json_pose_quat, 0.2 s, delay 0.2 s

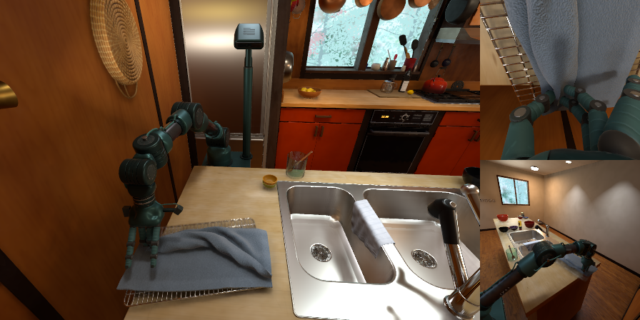R 774 -95 970, 13 1 -99, 99 10 13, 8, tips 0 -17 145, 35 101 130, 12 14 147, -12 5 147, -35 102 130. Camera 1212 213 1552, -85 -5 -52, -7 100 0
{"arm": {"position": [0.774, -0.095, 0.970], "rotation": [0.044, 0.670, 0.739, 0.049], "gripper": 0.008, "thumb": [0.000, -0.017, 0.145], "index": [0.035, 0.101, 0.130], "middle": [0.012, 0.014, 0.147], "ring": [-0.012, 0.005, 0.147], "little": [-0.035, 0.102, 0.130]}}

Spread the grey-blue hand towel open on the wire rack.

{"arm": {"position": [0.775, -0.095, 0.975], "rotation": [0.043, 0.670, 0.739, 0.049], "gripper": 0.000, "thumb": [0.000, -0.003, 0.139], "index": [0.035, 0.091, 0.139], "middle": [0.012, 0.003, 0.143], "ring": [-0.012, -0.005, 0.142], "little": [-0.035, 0.091, 0.139]}}
